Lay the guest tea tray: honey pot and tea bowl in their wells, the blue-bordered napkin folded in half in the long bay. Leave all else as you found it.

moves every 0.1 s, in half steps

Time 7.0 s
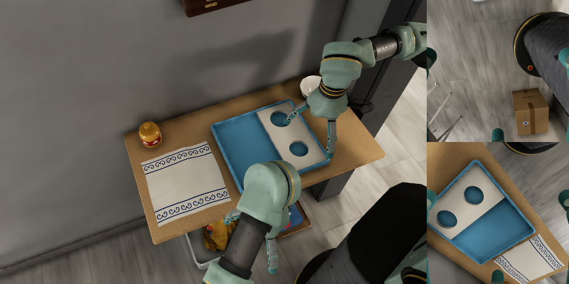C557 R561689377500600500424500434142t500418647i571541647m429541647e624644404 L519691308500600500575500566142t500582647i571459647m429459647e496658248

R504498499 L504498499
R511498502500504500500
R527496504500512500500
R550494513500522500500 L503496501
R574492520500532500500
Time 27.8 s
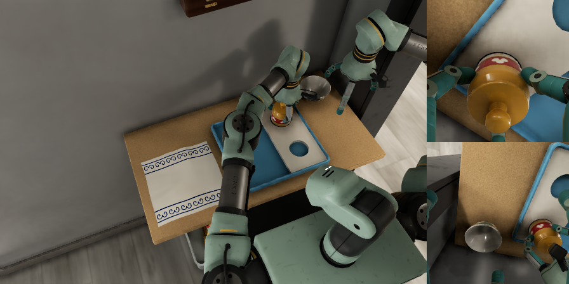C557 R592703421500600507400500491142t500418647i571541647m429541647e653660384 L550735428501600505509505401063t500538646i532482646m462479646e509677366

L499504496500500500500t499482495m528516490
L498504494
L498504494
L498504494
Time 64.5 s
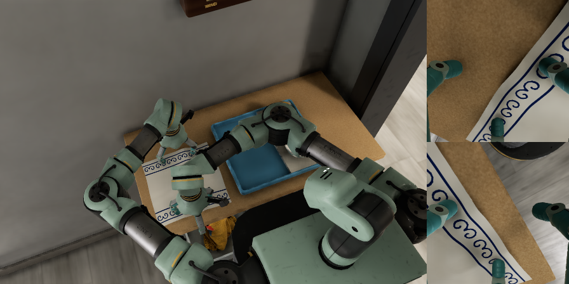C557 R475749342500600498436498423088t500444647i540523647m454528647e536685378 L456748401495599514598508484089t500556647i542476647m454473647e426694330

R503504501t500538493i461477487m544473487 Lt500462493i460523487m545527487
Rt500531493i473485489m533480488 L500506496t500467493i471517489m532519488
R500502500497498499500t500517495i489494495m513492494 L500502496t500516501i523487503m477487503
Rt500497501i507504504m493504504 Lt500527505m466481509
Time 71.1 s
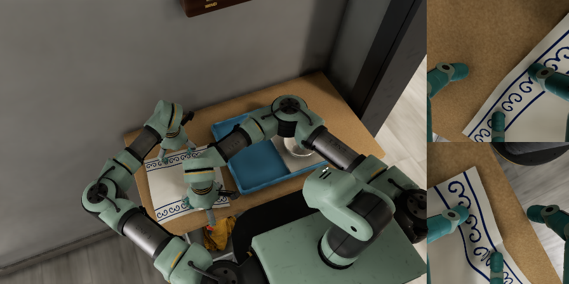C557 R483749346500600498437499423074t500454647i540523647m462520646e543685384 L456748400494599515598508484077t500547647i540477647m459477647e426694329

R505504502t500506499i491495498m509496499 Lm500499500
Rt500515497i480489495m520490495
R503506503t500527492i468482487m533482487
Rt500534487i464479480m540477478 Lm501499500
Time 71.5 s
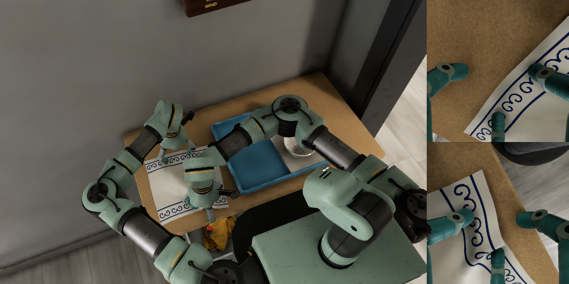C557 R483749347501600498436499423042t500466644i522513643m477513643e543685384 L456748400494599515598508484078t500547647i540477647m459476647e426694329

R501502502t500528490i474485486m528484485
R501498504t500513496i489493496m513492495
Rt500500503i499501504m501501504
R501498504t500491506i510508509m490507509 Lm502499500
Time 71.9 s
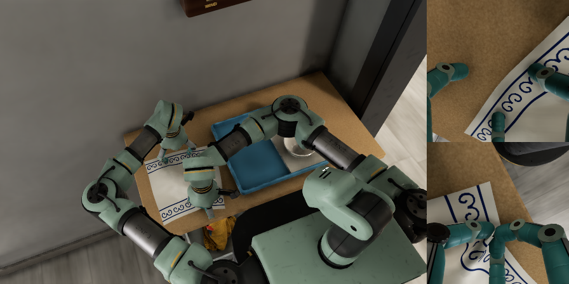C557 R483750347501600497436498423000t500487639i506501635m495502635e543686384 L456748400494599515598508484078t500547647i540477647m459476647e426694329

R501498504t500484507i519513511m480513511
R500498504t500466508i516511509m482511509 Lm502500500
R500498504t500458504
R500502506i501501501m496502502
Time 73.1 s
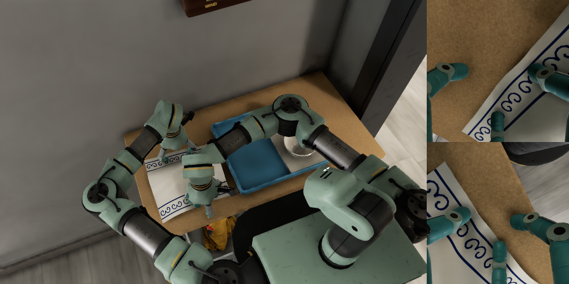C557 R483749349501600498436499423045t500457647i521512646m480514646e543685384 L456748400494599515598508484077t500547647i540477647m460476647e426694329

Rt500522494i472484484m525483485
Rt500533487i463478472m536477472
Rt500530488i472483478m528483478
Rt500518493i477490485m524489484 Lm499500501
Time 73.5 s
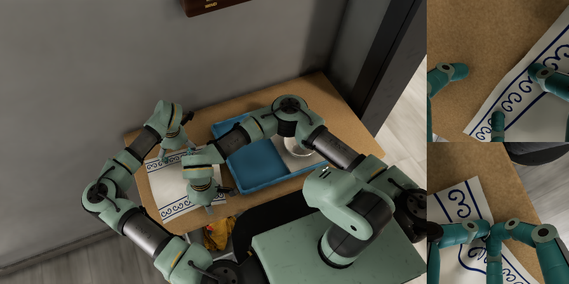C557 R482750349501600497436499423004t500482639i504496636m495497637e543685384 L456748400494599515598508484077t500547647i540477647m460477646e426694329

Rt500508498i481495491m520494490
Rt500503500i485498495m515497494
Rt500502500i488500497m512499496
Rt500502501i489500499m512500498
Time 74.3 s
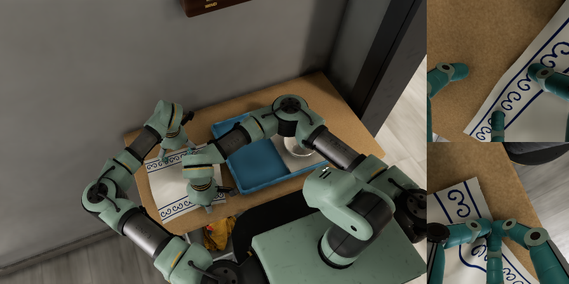C557 R482749349501600497436498423003t500483643i504497644m494498644e543685384 L456748400494599515598508484077t500547647i540477647m461477647e426694329

Rt500501500i488499495m512498495 Lm498500500
Rt500499501i491500497m510500497
Rt500498501i493501498m508501498 Lm497500500
Rt500497501i494502499m506502499
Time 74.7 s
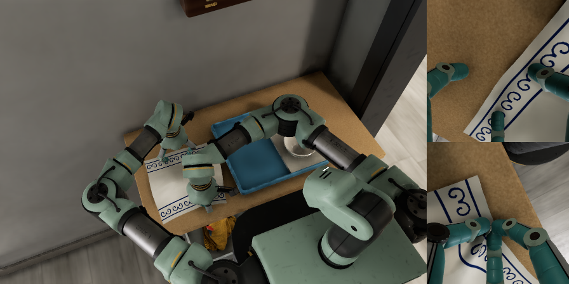C557 R482749349501600497436498423004t500481644i505497645m495498645e543685384 L456748400494599515598508484077t500547647i540477647m460477647e426694329

Ri494503499
Ri495503499m505502499
Rt500498501m504503499
Rt500497501i496503500m504503500 L502496499
Rm503503500 L502492499m497500500
Ri496504500 L505488502t500502500i502498500m495499500
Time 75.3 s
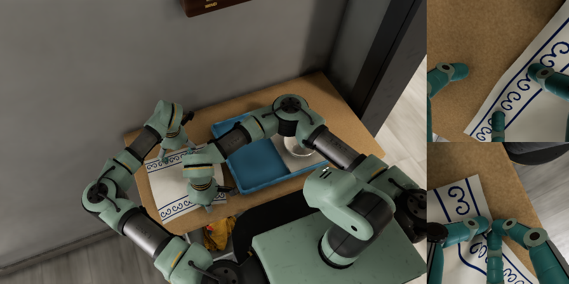C557 R482749349501600497436498423006t500479645i505497646m494498646e543685384 L456748400494599515598508484077t500547647i540477647m459477647e426694329

L513486512m497499500
Rt500498501i497504500m503503500 L515486518t500504500i504498500m498498500
L513490516
L508496510i502499500
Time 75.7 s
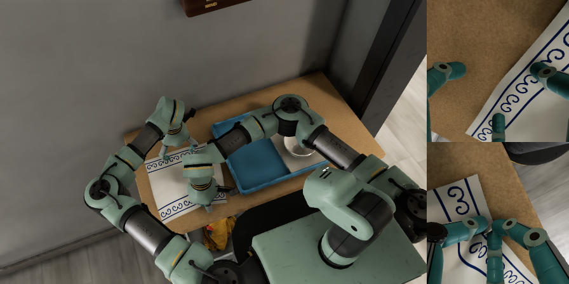C557 R482749349501600497436498423006t500478645i505498646m494498646e543685384 L457746402494599515598508484083t500549647i543475647m456476647e427693332

L505502502m500499500
L504504499
L502506499
L502504499
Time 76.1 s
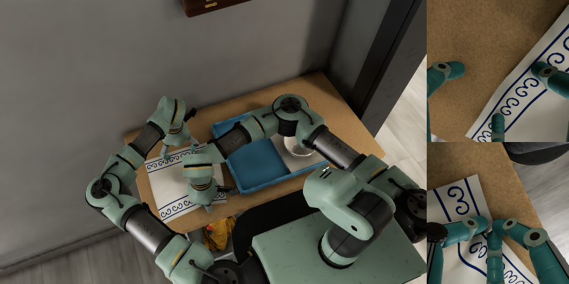C557 R482749349501600497436498423006t500478645i506498646m494499646e543685384 L458747403494599515598508484085t500551647i544475647m456475647e428693332

hold
L502500499
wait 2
L502498499
L502502499
L502504499
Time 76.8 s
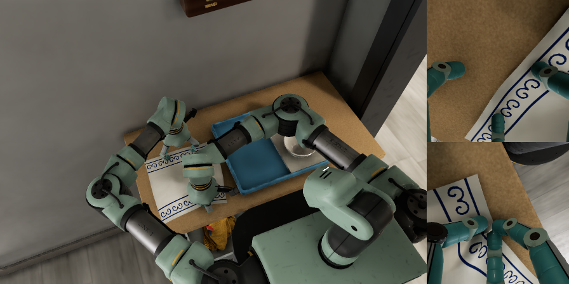C557 R482749349501600497436498423006t500478645i506498646m494499646e543685384 L458748403494599515598508484085t500551647i544475647m456475647e428693332

L502508499
hold
L502508499
hold
hold
L501506497
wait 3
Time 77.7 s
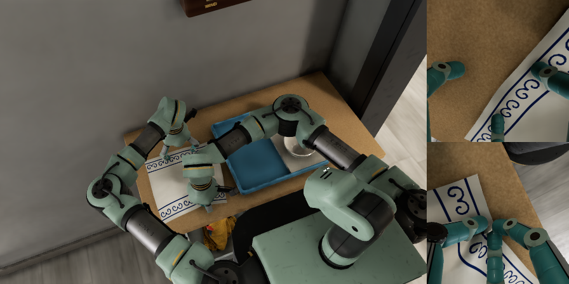C557 R482749349501600497436498423006t500478645i506498646m494499646e543685384 L458748403494599515598508484085t500550646i544475647m456474646e428694332

hold
Lt500501501
Lm499501501
hold
Lt500502500
L502506499500500500500
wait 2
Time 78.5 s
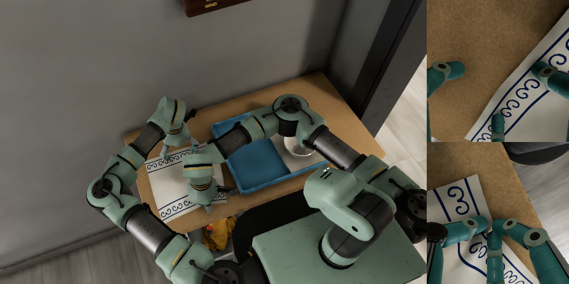C557 R482749349501600497436498423006t500478645i506498646m494499646e543685384 L458748403494599514598508484085t500551647i544475647m456475647e428693332

hold
L503506497t500496499i494503499m505504500
L502506495t500484498i480511496m520512497
Lt500471494i466520489m535520489
L505506496t500465489i460523481m544526480
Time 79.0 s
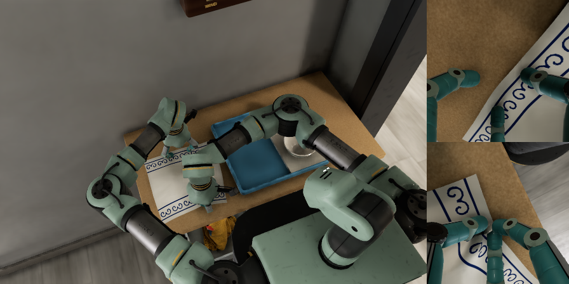C557 R482749349501600497436498423006t500478645i506498646m494499646e543685384 L458749402494599514598508484038t500531644i521488641m478487642e428694332

L503502497t500470489i470518484m533520483
L504498494t500514505i519489508m481489508
L502496493i528483514m475485513
L503498492t500518509i521486512m479486512
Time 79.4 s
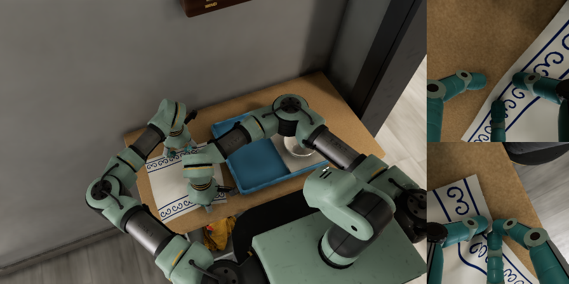C557 R482749349501600497436498423006t500478645i506498646m494499646e543685384 L458748402494599515598508484043t500530645i526485645m475486644e427694331

Lt500509502i510493503m489493503
Lt500518503i496502499m502501500
L504504494t500521502i480511492m518511493
Lt500491496i454526476m544526477
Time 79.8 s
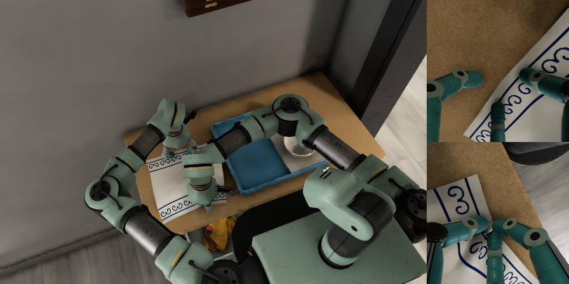C557 R482749349501600497436499423006t500478645i506498646m494499646e543685384 L458748401495599515598508484039t500538646i519489643m481489643e427694331

Rt500498501 Lt500489495i463522483m537521483
Lt500498500i520489506m480489506
R502498499 L502496499500500500500t500507503i527481509m473481509
L502494499
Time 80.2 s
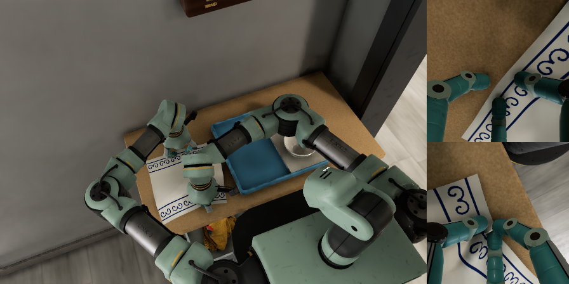C557 R482749349501600497436499423007t500478646i506499646m494499646e543685384 L458748401495599515598507484039t500531645i523488645m477489645e427694331

Lt500510504i513491502m487491502
Lt500508503m492494502
Lm494494501
Lt500507502m494495501
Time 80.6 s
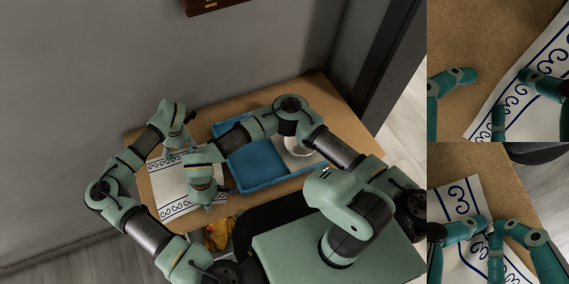C557 R482749349501600497436498423007t500477646i506500647m494500647e543685384 L458748401495599515598507484053t500534647i531483646m470483646e427694331

Rt500501500i498503499m501502499 L504492499t500507501m495495501
Ri505507500m495506500 L504476499
Rt500509501 L503456497t500507501
Rt500504499i491497497m508497497 L501438497t500500499i501499500m501501500
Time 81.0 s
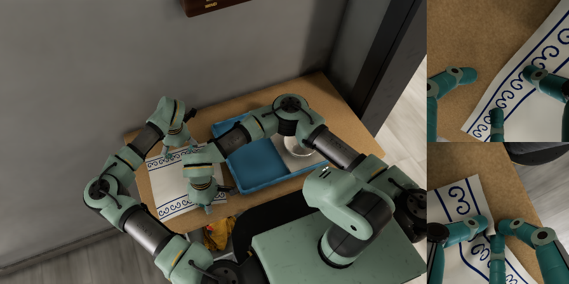C557 R483748349501600497436499423012t500479647i509505647m491505646e543685384 L458744401495599515598507484062t500541648i531482646m466479647e427692331

Rt500514494i477487487m522488487 L495430493t500497499m502502499
Rt500522486i466480473m533481474 L489432487
Rt500525484i463481464m536481465 L478432483
L470434479498500501500i502499500m499500500
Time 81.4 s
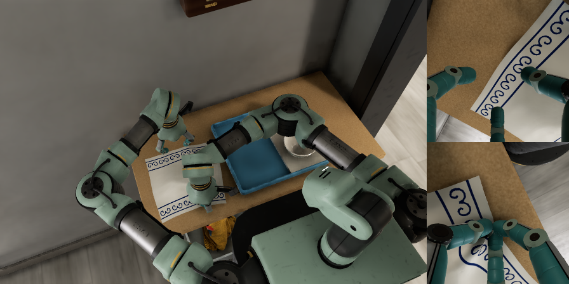C557 R482749349501600497436498423000t500485644i504498645m495499645e543685384 L456734399495599515598507484059t500538647i532482646m468481646e425685330

L461436472497500499500
L455440466496500500500t500501499i502499500
L445444457t500502500i502499500m498499500
L436448452496500500500
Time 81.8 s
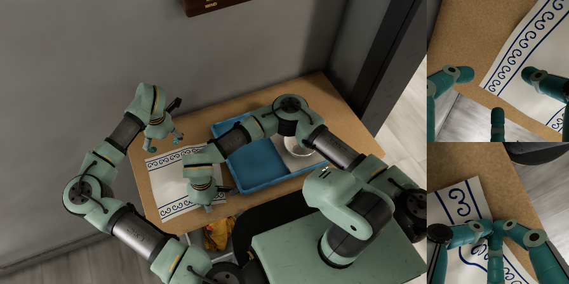C557 R482749349501600497436498423000t500485644i504498645m495499645e543685384 L448724394495599513598507484063t500539646i534481646m466480646e422678324

L429452444496500500500t500503500i502498500m497499500
L423458440495500498500t500502500i502499500m498499500e470482439
L413462435495500498500t500504500i503498500m497498500
L404470430493500498500t500502500i502499500m498499500
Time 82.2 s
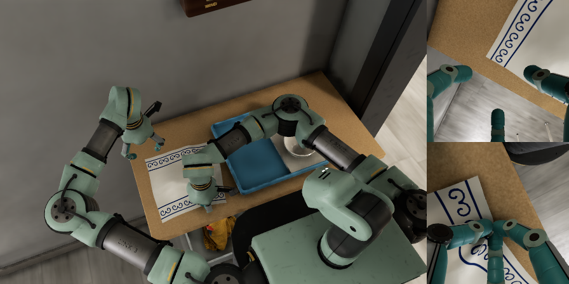C557 R482749349501600497436498423000t500485644i504498645m495499645e543685384 L436719386496599511598505483067t500542647i536479646m464479646e416674314

L408476435t500503500i503498500m497498500
L425486446496500500500
L451492463
hold
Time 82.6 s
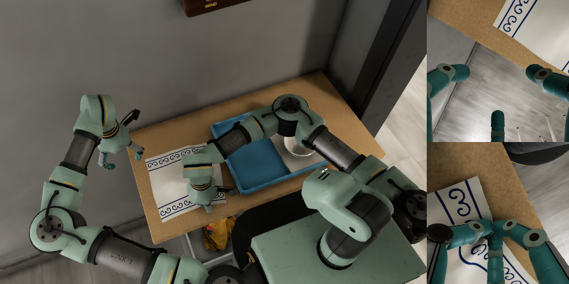C557 R482749349501600497436498423000t500485644i504498645m496499645e543685385 L422716376497600508599504483073t500544647i538478646m461478646e412672303

L493496492
hold
hold
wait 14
R502494499
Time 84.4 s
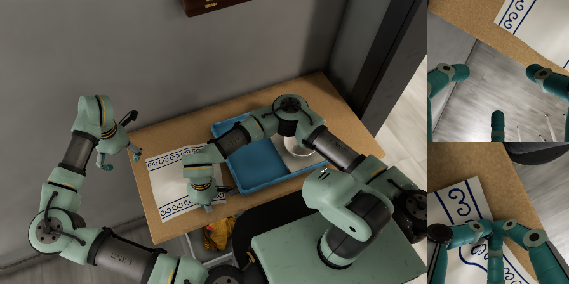C557 R482749349501600497436498423000t500485644i504498645m495499645e543685385 L421716376497600508599504483073t500545647i539478646m461478646e412672303

R500488500
R501482502
R501476502
R501474504
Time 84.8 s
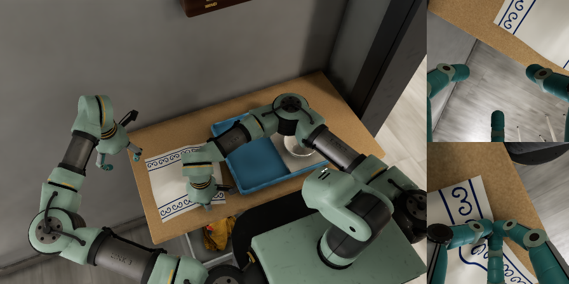C557 R482747349501600497436498423000t500485644i504498645m496499645e543684385 L421716376497600508599504483073t500545647i539478646m461478646e412672303

R501472504
R501470504
R500470504
R500470504
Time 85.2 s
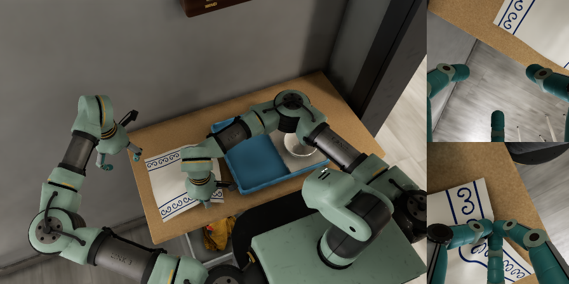C557 R482743350501600497436498423000t500485644i504498645m496499645e544681385 L421716376497600508599504483073t500545647i539478646m461478646e412672303

R500470504
R500470504
R500470504
R500470506
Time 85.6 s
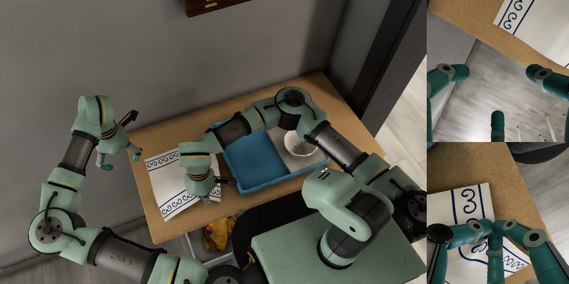C557 R481739351501600497436498423000t500485644i504498645m496499645e544677384 L421716376497600508599504483073t500545647i539478646m461478646e412672303

R502468506
R502468506
R501472504
R500476504
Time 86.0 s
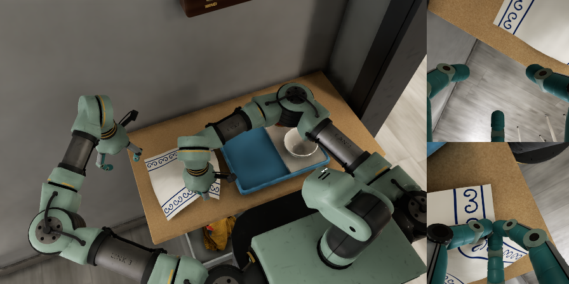C557 R481734352501600497436498423000t500485644i504498645m496499645e544674384 L421716376497600508599504483073t500545647i539478646m461478646e412672303

R501480502
hold
hold
hold
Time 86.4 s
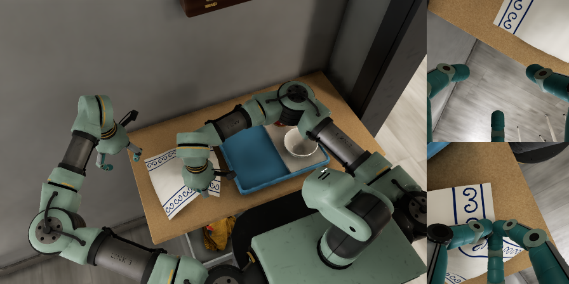C557 R481731353501600497436498423000t500485644i504498645m496499645e544672384 L421716376497600508599504483073t500545647i539478646m461478646e412672303

R502498499
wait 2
L514496509t500502500i502499500m498499500
L528496523501500502500t500504500i504498500m496498500
L546500542503500501500t500505500
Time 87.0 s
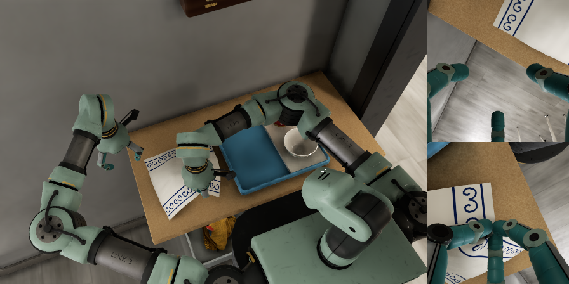C557 R481731353501600497436498423000t500485644i504498645m496499645e544672384 L423716377497600508598504483076t500546647i540477646m460477646e413672304

L558504555505500502500i503498500m497498500
L564510559505500502500t500504500i504498500m496498500
L564514559505500502500t500504500
L562520555505500502500t500504500i504498500m496498500
